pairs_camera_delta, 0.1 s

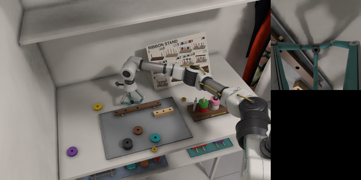R -20 95 1556, 7 71 70, 71 -53 47, 24, tips 0 -18 167, 17 10 168, -16 9 168. Base. Camera 1133, -7 -71 -70

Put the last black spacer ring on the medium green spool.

position x=+0 y=-1 z=+0 rotation rx=+0.0 ry=+0.1 rz=-0.1 grip=-15 thumb thumb_x=+0 thumb_y=+3 thumb_z=-2 index index_x=-4 index_y=-3 index_z=-3 middle middle_x=+4 middle_y=-2 middle_z=-3 | base forward=+0 left=+0 turn_left=+0.0
